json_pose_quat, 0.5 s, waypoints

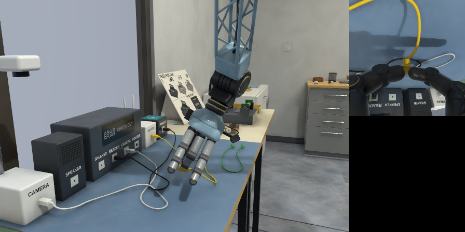R 665 -132 62, 47 12 -87, -2 99 13, 5, tips 0 -16 158, 30 118 163, 0 12 160, -30 118 163. Camera 603 678 382, 11 -97 -21, -99 -11 -1
{"arm": {"position": [0.665, -0.132, 0.062], "rotation": [0.241, 0.008, 0.968, 0.066], "gripper": 0.005, "thumb": [0.000, -0.016, 0.158], "index": [0.030, 0.118, 0.163], "middle": [0.000, 0.012, 0.160], "ring": [-0.030, 0.118, 0.163]}}

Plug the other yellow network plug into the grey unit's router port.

{"arm": {"position": [0.649, -0.093, 0.058], "rotation": [0.213, -0.269, 0.930, 0.133], "gripper": 0.000, "thumb": [0.000, -0.013, 0.157], "middle": [0.000, 0.008, 0.158]}}
